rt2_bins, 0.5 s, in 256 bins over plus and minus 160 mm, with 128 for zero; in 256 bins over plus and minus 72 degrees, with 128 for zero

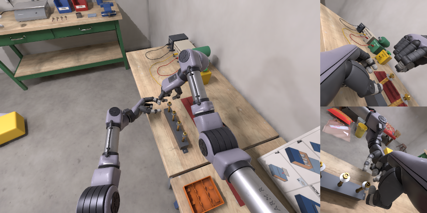R 662 -188 928, 0 0 -100, 12 99 0, 12, tips 16 27 108, 23 65 109, 5 44 74, -11 40 66, -27 37 59. L 671 -134 885, -24 -96 -16, -97 25 0, 36, tips 15 -22 125, 23 -72 125, 5 -72 125, -11 -40 67, -27 -37 60. Base. Head -16 52. Camera 233 -20 1457, 60 -17 -78, -27 -96 0

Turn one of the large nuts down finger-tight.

0 129 128 110 128 128 128 221 128 128 128 128 128 128 128 128 128 128 128 128 128 128 128 120 96 117 128 128 128 160 128 128 128 128 128 128 128 128 128 128 128 128 128 128 128 128 128 128 128 128
